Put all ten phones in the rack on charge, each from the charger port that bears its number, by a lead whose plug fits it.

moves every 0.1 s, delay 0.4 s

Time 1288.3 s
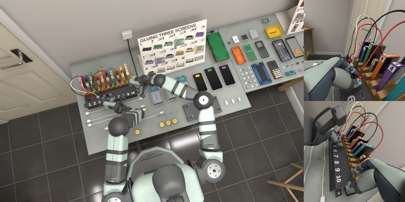C574 R481783351491599485415500552013t512521605i513557606m505536563r492534555e565718313 L440790341477548585596496529004t511473605i513448605m506463556r492465550e472713281

Lt500492498m500499498r500499498
hold
hold
hold
Lt501495499i501505499
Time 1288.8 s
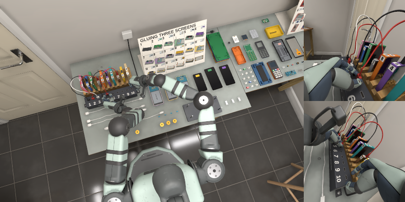C574 R481783351491599485415500552013t512521605i513557606m505536563r492534555e565719313 L440790341477548585596496528004t511473604i513449605m506462555r492464549e472713281

L500499500m500501501r500501501
L500498499m500501502r500501502
hold
L500499498
L500500498
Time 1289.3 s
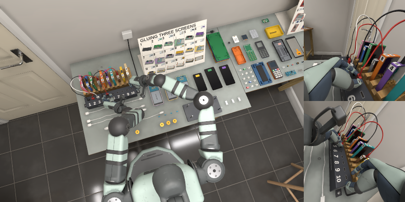C574 R481783351491599485415500552013t512521605i513557606m505536563r492534555e565718313 L440790341477548585596496528005t512473605i513449605m506462554r492464548e472713281

hold
L500500498
L500501498
hold
L500501499
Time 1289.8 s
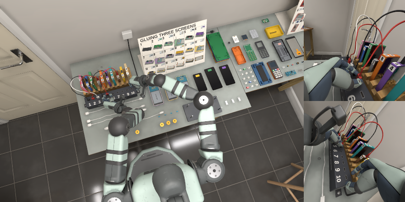C574 R481783351491599485415500552013t512521605i513557606m505536563r492534555e565718313 L441790341477548585596496528005t512473605i513449605m506463555r492465549e472713281

L500502499
hold
L500499499t500492498i501506498
Li501507498
L499499499m500500499r500499499
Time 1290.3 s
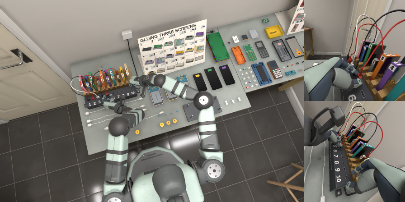C574 R481783351491599485415500552013t512521605i513557606m505536563r492534555e565718313 L441791341477548585596496528005t512473605i513449605m506463555r492465549e472714281

hold
hold
hold
hold
L499500499t500488496i501511496m500499499r500500499
